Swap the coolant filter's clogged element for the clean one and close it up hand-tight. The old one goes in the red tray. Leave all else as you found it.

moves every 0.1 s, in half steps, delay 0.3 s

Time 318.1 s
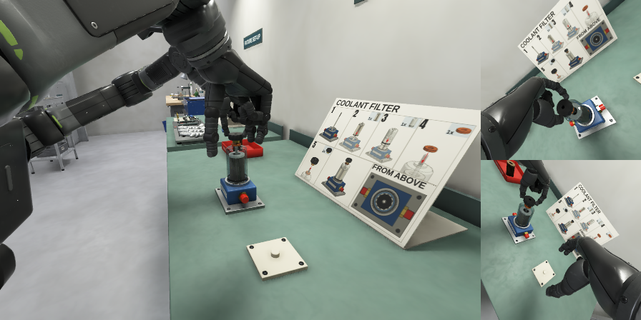C518 R498520346500600500568500573084t515497625i524596626m506596625r490540566l479539560e456504261 L496530410500600500404500472012t499472624i532434626m506456570r490458562l478459556e413501453

Lt513509500i487492500
L497498499t520509500i481492500
Lt519505500i483496500
Lt511498499i490503499
Lt504489499i497511499
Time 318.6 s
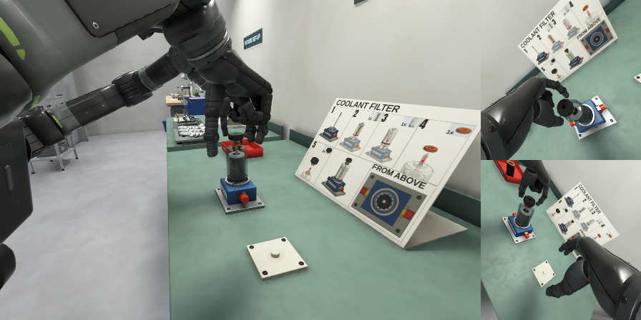C518 R498520347500600500568500573084t515497625i524596626m506596625r490540566l479539560e456504261 L496530410500600500404500472021t500477625i531428626m506456570r490458562l478459556e413501453

Lt501484498i501516498
Lt497486498i502515498
Li503515497
Lt496486497i505515497
Lt495486497i506515496
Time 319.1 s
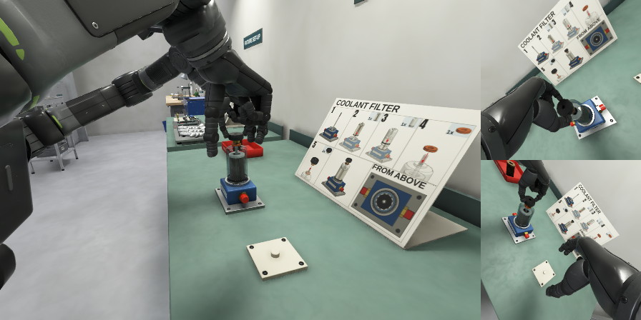C518 R498520347500600500568500573084t515497625i524596626m506596625r490540566l479539560e456504261 L496530410500600500404500472022t517479625i514427626m506456570r490458562l478459556e413501453

Lt494484497i507516496
Lt494483497i506517496
Lt495482498i505517496
Lt497481499i502518497
Lt499481499
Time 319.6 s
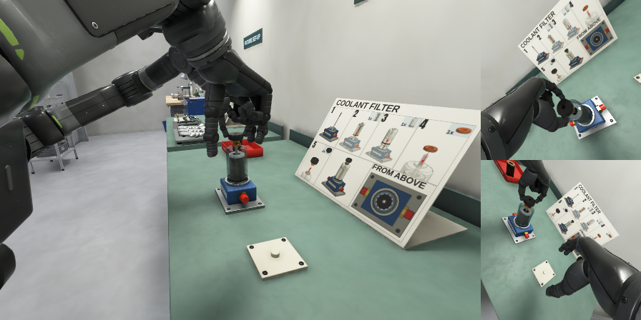C518 R498520347500600500568500573084t515497625i524596626m506596625r490540566l479539560e456504261 L496530410500600500404500472021t509478624i523429626m506456570r490458562l478459556e413501453

Lt496497500i503503500
Lt496501500i504500500
Lt496503500i504498500
Lt501504500i500495500
Lt509507500i491492500
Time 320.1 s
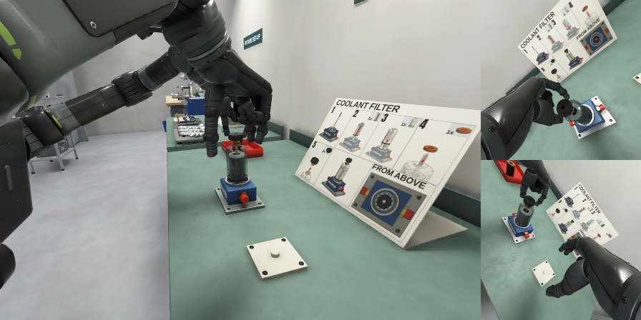C518 R498520346500600500568500573084t515497625i524596626m506596625r490540566l479539560e456504261 L496529410500600500404500472013t497472625i533434626m506456570r490458562l478459556e413501452

Lt518509500i483491500
Lt520507500i480494500
Lt514501499i487500499
Lt507493499i495508499
Lt502486498i500515498
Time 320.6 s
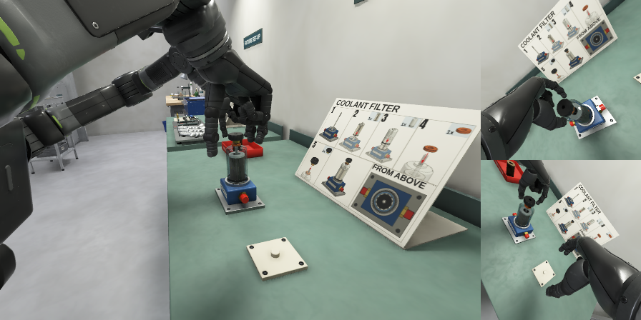C518 R498520347500600500568500573084t515497625i524596626m506596625r490540566l479539560e456504261 L496530410500600500404500472026t508481625i524425626m506456570r490458562l478459556e413501453

Lt500485498i501516498
Lt497487498i502514498
Li503514497
Lt496487497
Li503514496
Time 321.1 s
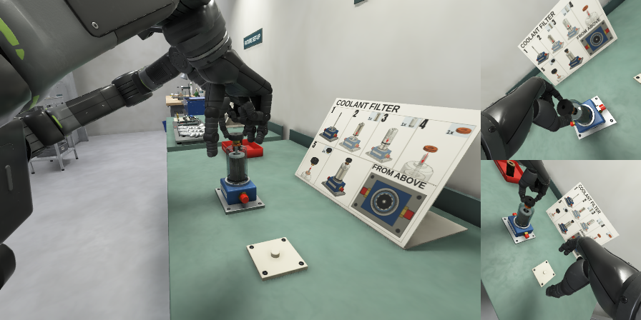C518 R498520347500600500568500573084t515497625i524596626m506596625r490540566l479539560e456504261 L496530410500600500404500472022t517478625i514428626m506456570r490458562l478459556e413501453

Lt496486497i503514496
Li504514496
Lt497486497i504514497
hold
Lt499486498i501514497
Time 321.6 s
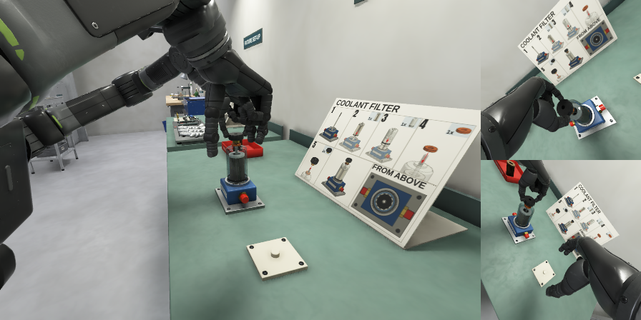C518 R498520346500600500568500573084t515497625i524596626m506596625r490540566l479539560e456504261 L497530410500600500404500472021t513478625i518428625m506456570r490458562l478459556e413501453

Lt499502500i501499500
Lt499505500i501496500
Lt500505500i500496500
Lt503504500i497497500
Lt507502500i494498500
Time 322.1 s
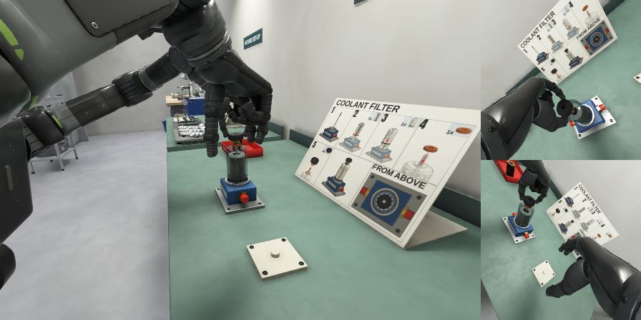C518 R498520346500600500568500573084t515497625i524596626m506596625r490540566l479539560e456504261 L496530410500600500404500472022t509479624i522428626m506456570r490458562l478459556e413501453

Lt508501500i492499500
Lt507499500i494501500
Lt503494500i497506500
Lt501487499i500513499
Lt500484498i502516498
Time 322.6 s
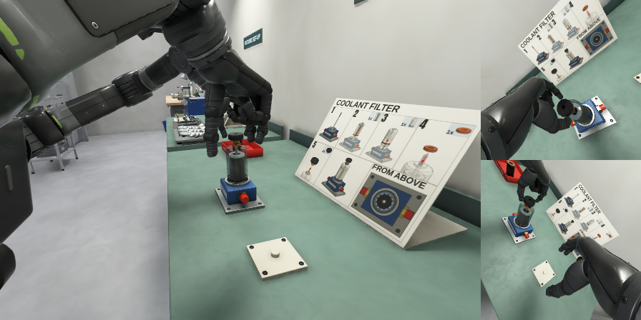C518 R498520347500600500568500573084t515497625i524596626m506596625r490540566l479539560e456504261 L496530410500600500404500472029t516483624i516423626m506456570r490458562l478459556e413501453

Lt497487498i502515497
hold
Li503514497
hold
Lt498487497
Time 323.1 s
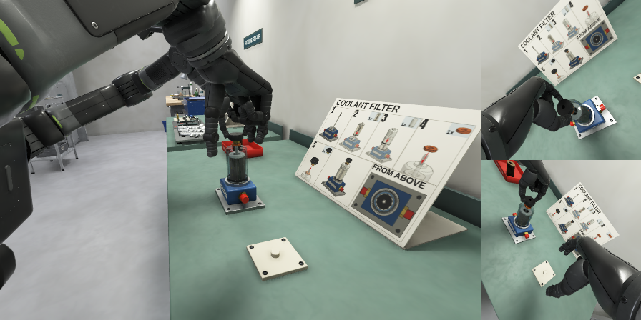C518 R498520347500600500568500573084t515497625i524596626m506596625r490540566l479539560e456504261 L496530410500600500404500472022t517478625i514428626m506456570r490458562l478459556e413501453

hold
Lt498487497i502514497
hold
hold
Lt502489498i501512497
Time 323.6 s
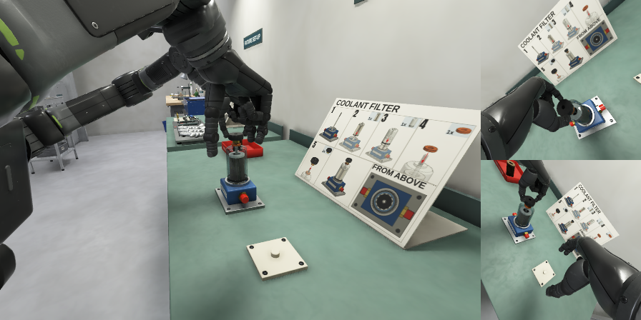C518 R498520346500600500568500573084t515497625i524596626m506596625r490540566l479539560e456504261 L496530410500600500404500472022t515478625i516428626m506456570r490458562l478459556e413501453

Lt502497500i500504499
Lt502504500i500497499
Lt501505500i500496500
hold
hold
Li499499500
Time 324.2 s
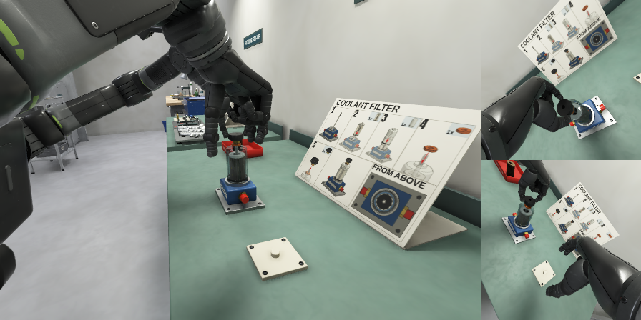C518 R498520347500600500568500573084t515497625i524596626m506596625r490540566l479539560e456504261 L496530410500600500404500472025t515480625i516426625m506456570r490458562l478459556e413501453

Li499500500
Lm500500501
Lm500501504r500500502l501502503
Ll500501502
L498500501t500499500
L498504501r500501502l500500502
L498506501l501501502
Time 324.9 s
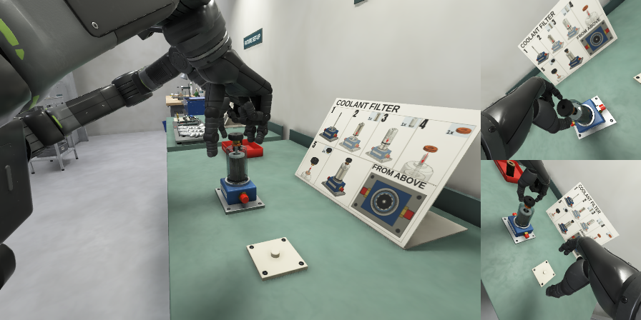C518 R498520347500600500568500573084t515497625i524596626m506596625r490540566l479539560e456504261 L496530410500600500404500472029t515483625i515424626m506456572r490458563l478460557e413501453

L498504501
Lr500501501
hold
hold
Lt500496500i500504500
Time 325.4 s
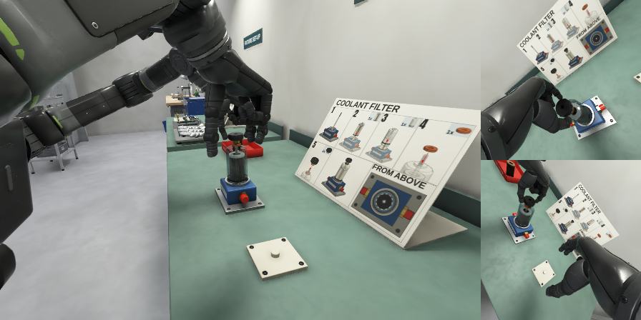C518 R498520347500600500568500573084t515497625i524596626m506596625r490540566l479539560e456504261 L497531410500600500404500472028t515483625i515424626m506457574r490459565l479461560e413501453

Lt500495500i500506500
Lt500495500
Lt499500500
Lt500496499i500505499
Lt500491498i501509498m500500497r500500497l500500498
Lt501487497i501512497l501500497
Lm500500497r500500497
Lt500487498i501512498m500500497r500500497l501499497
Lm500500497r500500497
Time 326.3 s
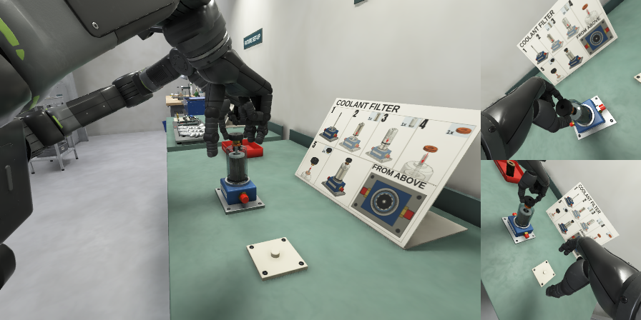C518 R498520347500600500568500573084t515497625i524596626m506596625r490540566l479539560e456504261 L497531410500600500404500472022t515480624i515428625m506457573r490460565l479461559e413501453

Lm500500497l500500498
Lt501488498m500500497r500500497l500500498
hold
Lm500500497r500499497l500499498
hold
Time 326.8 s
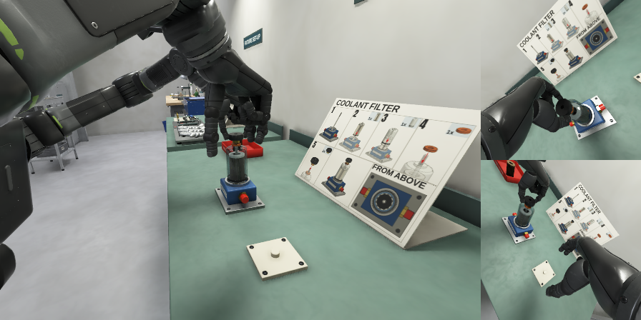C518 R498520347500600500568500573084t515497625i524596626m506596625r490540566l479539560e456504261 L497531410500600500404500472021t515479624i515428626m506457568r490460560l479461555e413501453

hold
Lm500499498r499499499l500499499
hold
hold
Lm500499499r500499499l500499499
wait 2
Lt500490498i501510498m500500501r500500501l500500501
Lt500501500i500499500m500501502r500501502l500501502
Lt500505500i500495500m500501503r500501503
Lt501504500l501501502
Li499497500m500500503r500500502
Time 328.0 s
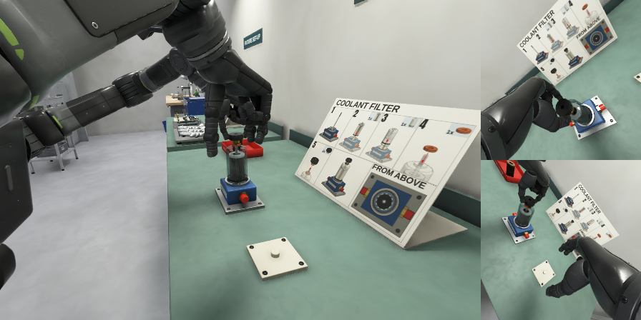C518 R498520347500600500568500573084t515497625i524596626m506596625r490540566l479539560e456504261 L497531410500600500404500472023t515479624i515428626m506455563r490458557l478458552e413501453

Lt502501500r500500502l501500502
Lm500500502
Lt502497500i500504500r500500502
Lt501490499i501510499m500500501l500500501
Lt500484498i502516498m500500501
Lt496485498i502515498
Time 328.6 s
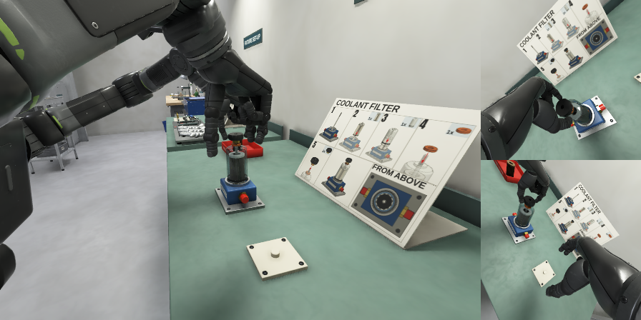C518 R498520347500600500568500573084t515497625i524596626m506596625r490540566l479539560e456504261 L497531410500600500404500472029t517483624i514423626m506456567r490459561l479459555e413501453

Lm500500501
Lt495486497i503514497
Lt495486497i505515496l500500501
Lt494485497i507515496r500500501
Lt494483497i507516496m500500501
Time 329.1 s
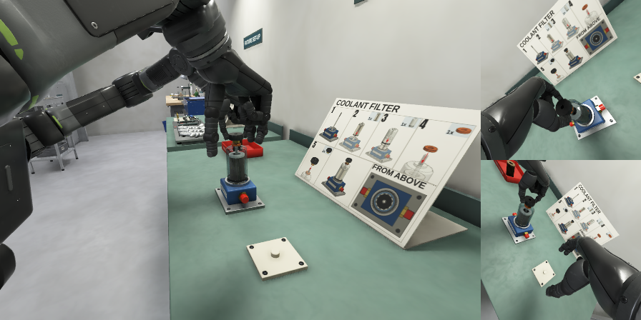C518 R498520346500600500568500573084t515497625i524596626m506596625r490540566l479539560e456504261 L497531410500600500404500472022t516479625i515428626m506456568r490459562l478459556e413501453

Lt494482498i505516497
Lt496481499i503517497
Lt498481499i501517497
Lt495496500i505504500
Lt495499500i504500500
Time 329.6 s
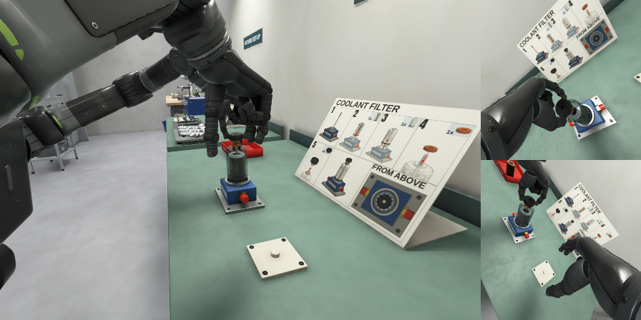C518 R498520346500600500568500573084t515497625i524596626m506596625r490540566l479539560e456504261 L497531410500600500404500472018t504476625i527431626m506456570r490459563l478459557e413501453

Lt496502499i504498499
Lt499504500i500496500
Lt508507500i493492500
Lt516509500i484491500
Lt520507500i480493500
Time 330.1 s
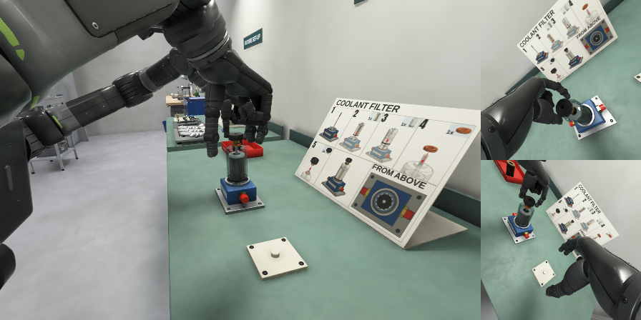C518 R498520347500600500568500573084t515497625i524596626m506596625r490540566l479539560e456504261 L497531410500600500404500472014t495474624i535434626m506456570r490459563l478459557e413501453

Lt515503499i486499499
Lt508495499i494507499
Lt503487498i500514498
Lt501484498i502516498
Lt497486498
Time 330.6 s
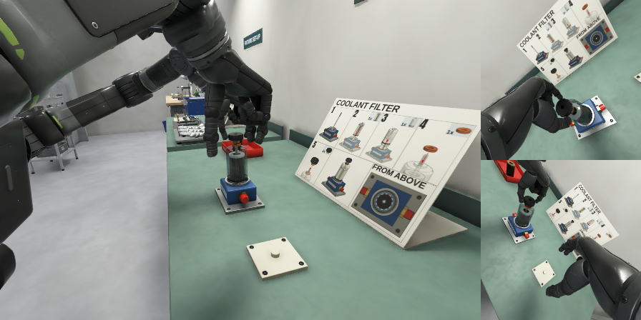C518 R498520347500600500568500573084t515497625i524596626m506596625r490540566l479539560e456504261 L497531410500600500404500472027t516482625i515425626m506456570r490459563l478459557e413501453

Lt496486497i503514497
Lt495486497i505514497
Lt494485497i506515496
Lt494483498i506516497
Lt495482498i506516496
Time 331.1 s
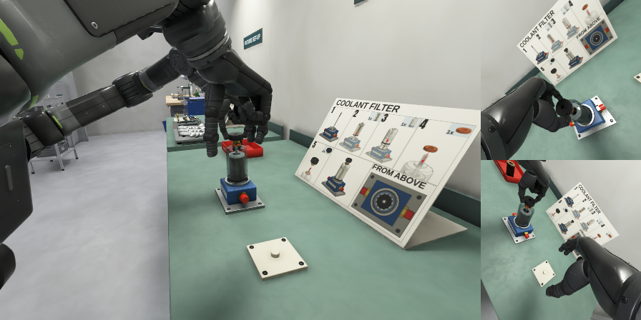C518 R498520346500600500568500573084t515497625i524596626m506596625r490540566l479539560e456504261 L497531410500600500404500472022t514479625i515428626m506456570r490459563l478459557e413501453

Lt496481498i504517496
Lt498481498i502517496
Lt501482499i499516497
Lt496498500i504502500
Lt496502500i504498500
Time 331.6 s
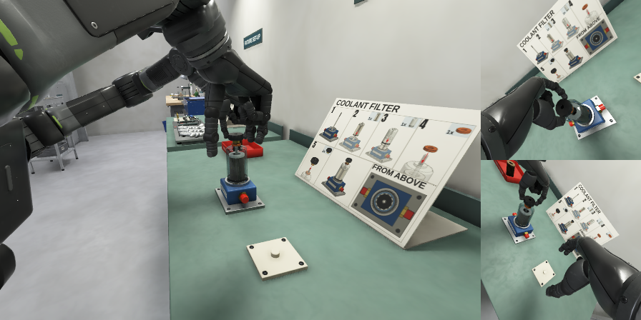C518 R498520346500600500568500573084t515497625i524596626m506596625r490540566l479539560e456504261 L497531410500600500404500472015t501474624i529432626m506456570r490459563l478459557e413501453

Lt497504500i502496500
Lt504507500i496493500
Lt513509500i487491500
Lt520508500i481492500
L497498499t518504499i484497500
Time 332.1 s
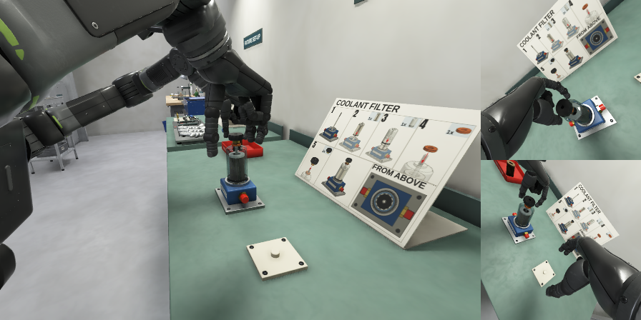C518 R498520347500600500568500573084t515497625i524596626m506596625r490540566l479539560e456504261 L497531410500600500404500472016t494475624i535432626m506456570r490459563l478459557e413501453

Lt511498499i491503500
Lt504490499i498511499
Lt501485498i501516498
Lt497485498i502515497
hold
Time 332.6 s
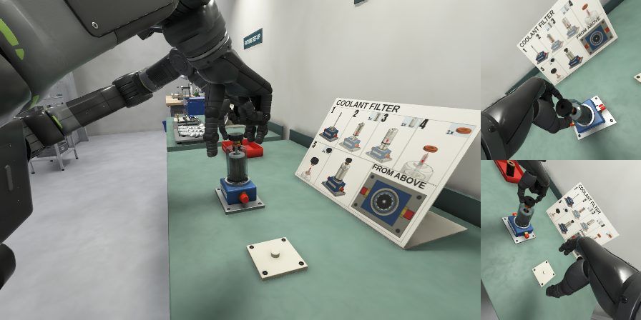C518 R498520347500600500568500573084t515497625i524596626m506596625r490540566l479539560e456504261 L497531410500600500404500472025t517481624i515426626m506456570r490459563l478459557e413501453

Lt496486498i504515497
Lt495485497i505515496
Lt494484497i507516496
Lt494482497i506516496
Lt495481498i505517497
Lt497480499i503517497
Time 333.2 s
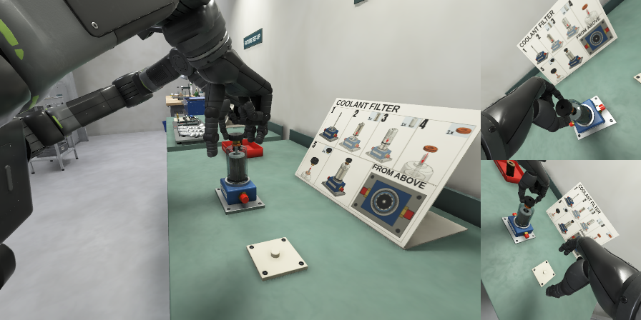C518 R498520346500600500568500573084t515497625i524596626m506596625r490540566l479539560e456504261 L497531410500600500404500472022t513479625i517428626m506456570r490459563l478459557e413501453

Lt499481499i500517497
Lt496496500i504504500
Lt496500500i504500500
Lt496502500i504498500
Lt501504500i499495500
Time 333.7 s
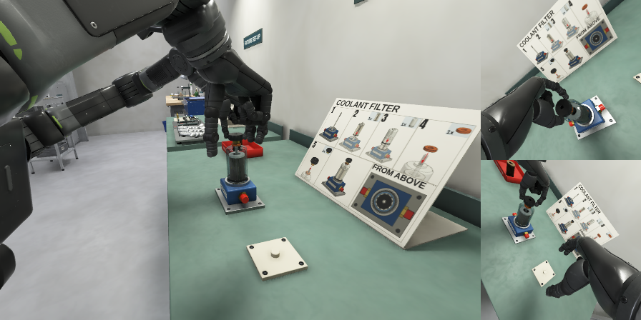C518 R498520346500600500568500573084t515497625i524596626m506596625r490540566l479539560e456504261 L497531410500600500404500472013t499473625i531434626m506456570r490459563l478459557e413501453

Lt509508500i491492500
Lt518509500i483491499
Lt520507499i481494499
Lt514501499i487500499
Lt507493499i495508500
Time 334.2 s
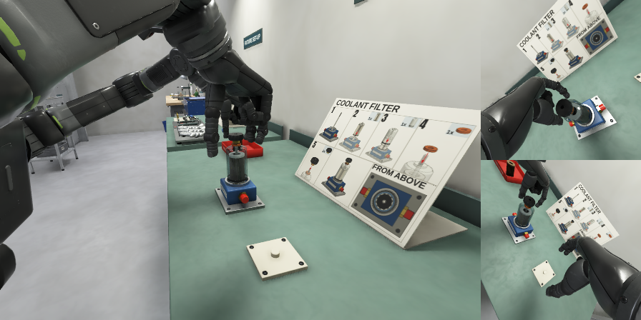C518 R498520347500600500568500573084t515497625i524596626m506596625r490540566l479539560e456504261 L497531410500600500404500472019t498476625i532430626m506456570r490459563l478459557e413501453

Lt502486498i501515498
Lt501485498i502515498
Lt497486497i502514497
Lt496486497i503514497
Lt494486498i504514497
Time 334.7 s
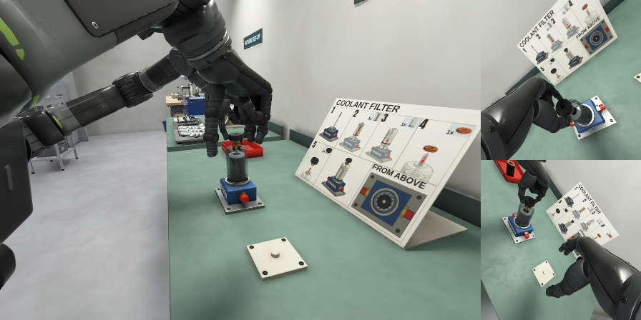C518 R498520347500600500568500573084t515497625i524596626m506596625r490540566l479539560e456504261 L497531410500600500404500472023t517480624i514428626m506456570r490459563l478459557e413501453

Lt493485498i506515497
Lt494483498i507516497
Lt494482498i506517497
Lt496481498i504517496
Lt498481498i501517496
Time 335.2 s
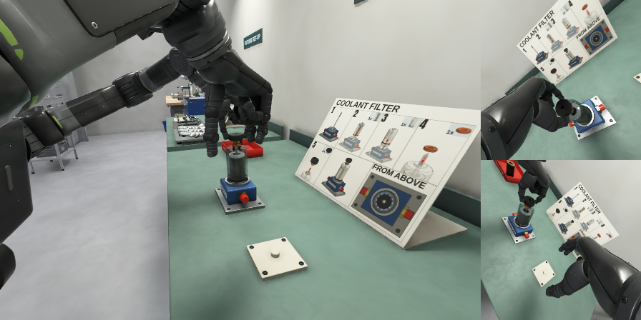C518 R498520346500600500568500573084t515497625i524596626m506596625r490540566l479539560e456504261 L497531410500600500404500472021t510479625i520429626m506456570r490459563l478459557e413501453

Lt501482498i499516496
Lt495498500i504501500
Lt496502500i505498500
Lt498504500i502496500
Lt506507500i495493500
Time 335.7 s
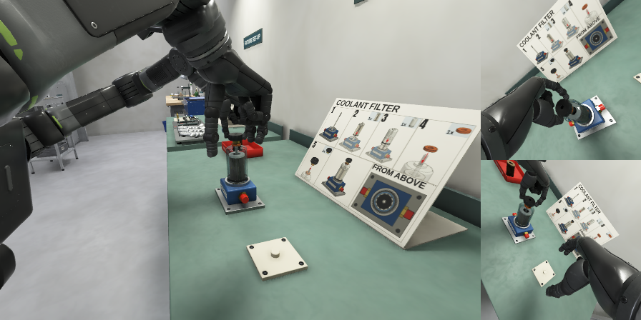C518 R498520346500600500568500573084t515497625i524596626m506596625r490540566l479539560e456504261 L497531410500600500404500472012t498473624i532435626m506456570r490459563l478459557e413501453

Lt515509500i486491500
Lt520508500i480493500
Lt517503500i485497500
Lt509496499i492505499
Lt503488498i499513498
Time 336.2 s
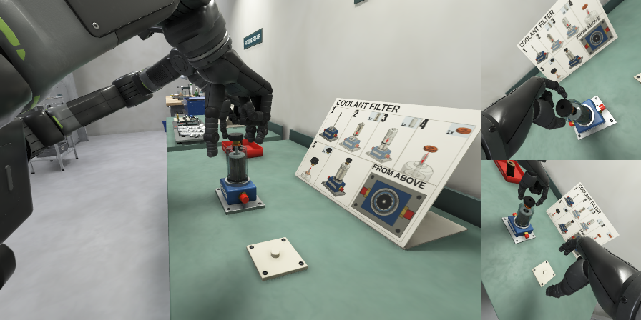C518 R498520347500600500568500573084t515497625i524596626m506596625r490540566l479539560e456504261 L497531410500600500404500472024t504480625i526426626m506456570r490459563l478459557e413501453

Lt501484497i501516497
Lt497486498i502514498
Li503514498
Lt495486497i504514497
Lt494485497i505515496
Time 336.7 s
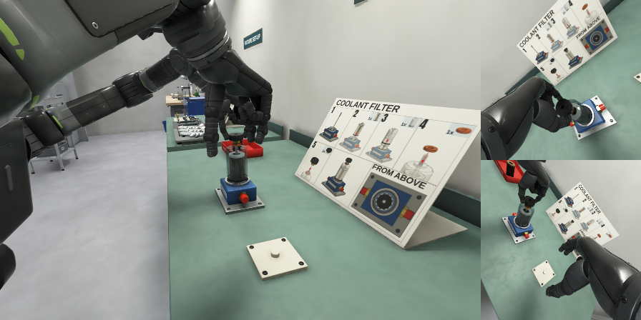C518 R498520347500600500568500573084t515497625i524596626m506596625r490540566l479539560e456504261 L497531410500600500404500472022t517479624i514428625m506456570r490459563l478459557e413501453

Lt493484497i506515496
Lt494483498i507516497
Lt495481498i505516497
Lt498481499i503517497
Lt500482498
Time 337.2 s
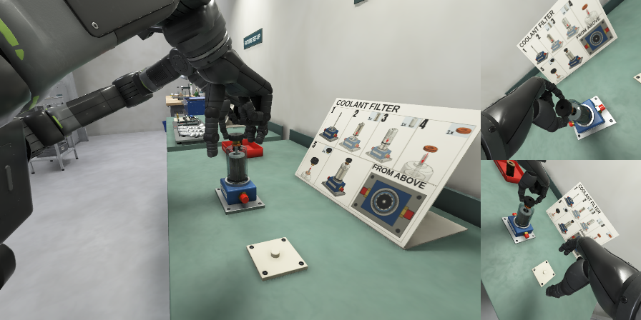C518 R498520346500600500568500573084t515497625i524596626m506596625r490540566l479539560e456504261 L497531410500600500404500472020t508478624i522430626m506456570r490459563l478459557e413501453

Lt495497500i504502500
Lt495501500i504499500
Lt496502500i504497500
Lt502505500i498494500
Lt511508500i489491500
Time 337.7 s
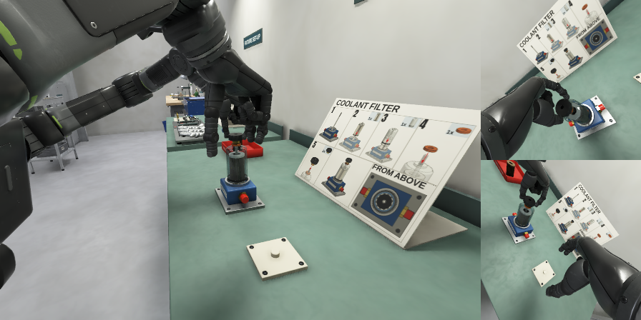C518 R498520346500600500568500573084t515497625i524596626m506596625r490540566l479539560e456504261 L497531410500600500404500472013t497473625i533434626m506456570r490459563l478459557e413501453

Lt519509500i482492500
Lt519507500i482495500
Lt513500499i489502499
Lt506491499i497510499
Lt502485498i501516498
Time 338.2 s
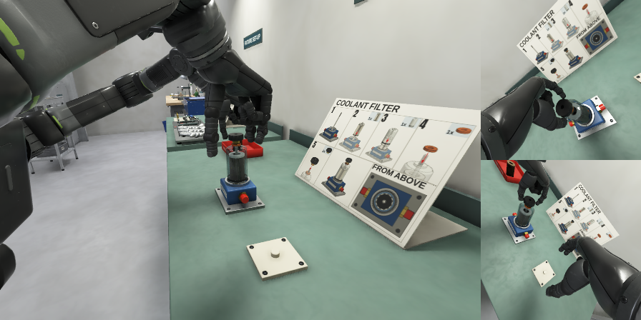C518 R498520347500600500568500573084t515497625i524596626m506596625r490540566l479539560e456504261 L497531410500600500404500472026t508481625i521424626m506456570r490459563l478459557e413501453

Lt497485498i502515498
hold
Lt496486497i504515497
Lt495485497i505515497
Lt494484497i507516496
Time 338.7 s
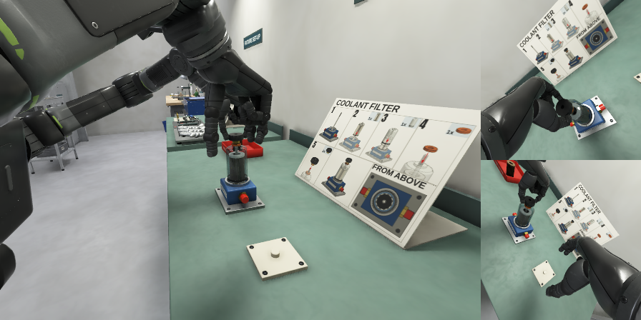C518 R498520347500600500568500573084t515497625i524596626m506596625r490540566l479539560e456504261 L497531410500600500404500472023t516480625i514428626m506456570r490459563l478459557e413501453

Lt494483497i506517496
Lt495481498i505517496
Lt497481498i503517496
Lt499481499i501517497
Lt495496500i504504500
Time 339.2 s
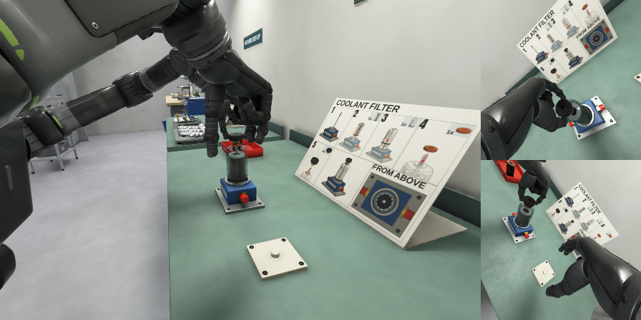C518 R498520346500600500568500573084t515497625i524596626m506596625r490540566l479539560e456504261 L497531410500600500404500472020t506478624i524430626m506456570r490459563l478459557e413501453

Lt496499500i504500500
Lt496502500i504498500
Lt499503500i500496500
Lt507507500i493493500
Lt516509500i484491500
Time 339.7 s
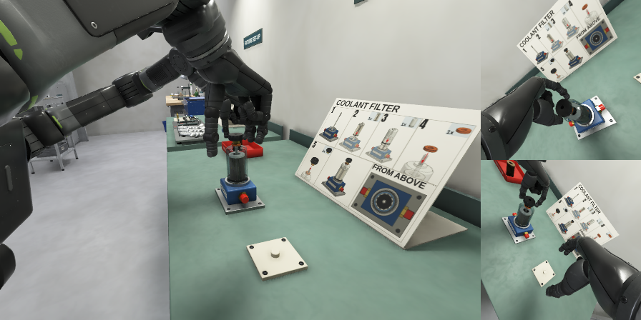C518 R498520346500600500568500573084t515497625i524596626m506596625r490540566l479539560e456504261 L497531410500600500404500472014t496474625i534434626m506456570r490459563l478459557e413501453

Lt521508500i481493500
Lt516503499i486498499
Lt508494499i494507499
Lt502486498i500514498
Lt501484498i502516498
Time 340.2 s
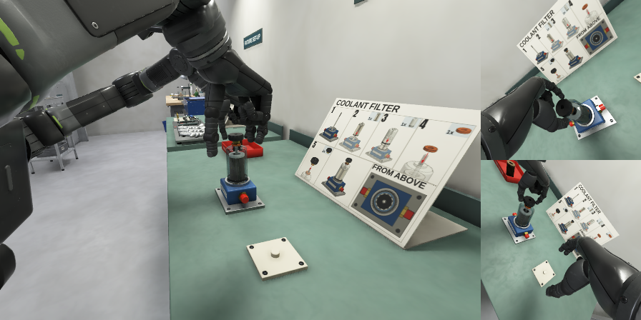C518 R498520347500600500568500573084t515497625i524596626m506596625r490540566l479539560e456504261 L497531410500600500404500472028t513483625i518424626m506456570r490459563l478459557e413501453

Lt497486498
Lt496486497i503514497
Lt495486497i504514497
Lt494485497i506515496
Lt493484497i506516496
Lt494482498i506516497
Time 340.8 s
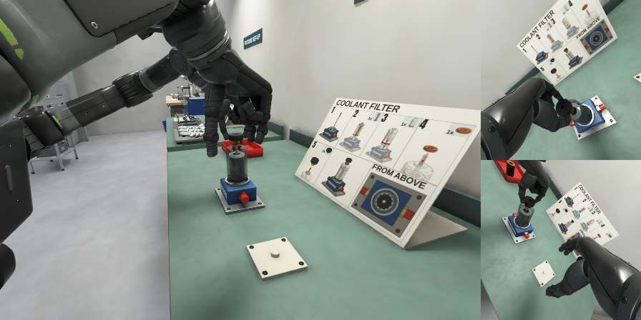C518 R498520347500600500568500573084t515497625i524596626m506596625r490540566l479539560e456504261 L497531410500600500404500472022t516479625i515428626m506456570r490459563l478459557e413501453

Lt495481498i504517496
Lt498480499i503517497
Lt500481498
Lt496497500i504502500
Lt496501500i504498500
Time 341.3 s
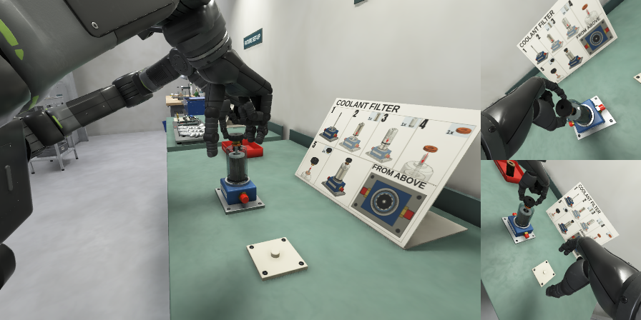C518 R498520346500600500568500573084t515497625i524596626m506596625r490540566l479539560e456504261 L497531410500600500404500472018t503476625i527431626m506456570r490459563l478459557e413501453

Lt497503500i502497500
Lt503506500i496493500
Lt513508500i487491500
Lt520508500i481492500
Lt519504500i484497500
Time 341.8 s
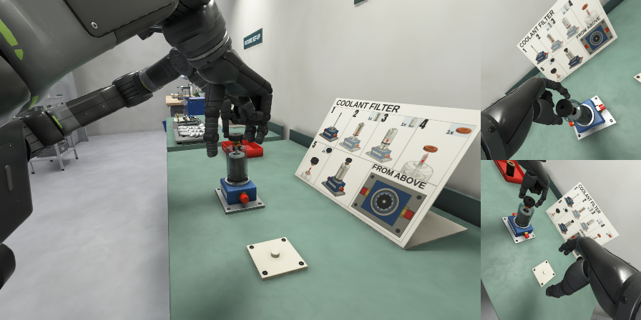C518 R498520347500600500568500573084t515497625i524596626m506596625r490540566l479539560e456504261 L497531410500600500404500472015t495474625i535433626m506456570r490459563l478459557e413501453

Lt511498499i491503499
Lt504490498i498511498
Lt501485497i501516497
Lt497486498i502515498
hold
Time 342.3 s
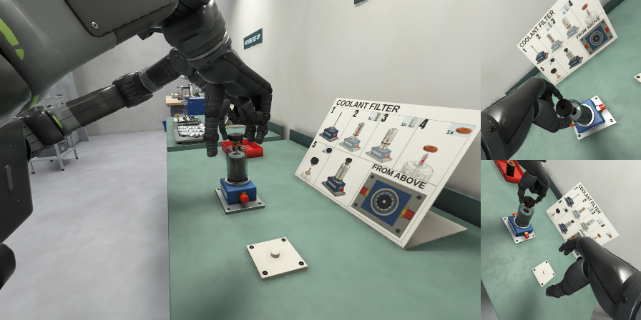C518 R498520347500600500568500573084t515497625i524596626m506596625r490540566l479539560e456504261 L497531410500600500404500472026t517482625i515425626m506456570r490459563l478459557e413501453

Lt495486497i504514497
Lt494485497i505514496
Lt493484497i506515496
Lt494483498i506516497
Lt495481498i505516497
